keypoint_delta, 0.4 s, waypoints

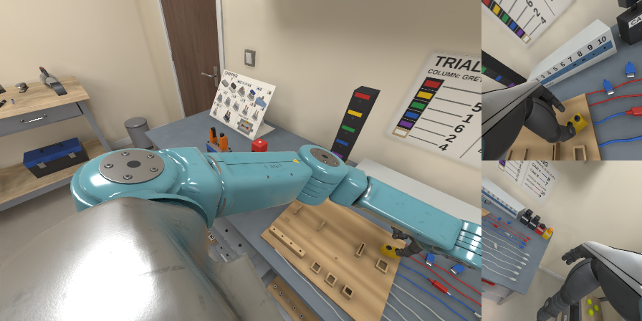R 501 179 -319, 0 100 0, 87 0 49, 96, tips 15 -12 123, 21 106 124, 4 106 125. L 444 515 245, 0 100 0, -36 0 -93, 21, tips 15 -22 125, 15 -72 126, 6 -43 74. Base. Head 61 40. Camera 584, 0 65 76, 100 0 0

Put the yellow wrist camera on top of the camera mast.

Rt500500500 L501535499501500505499500496t500500500i500500500m500500499
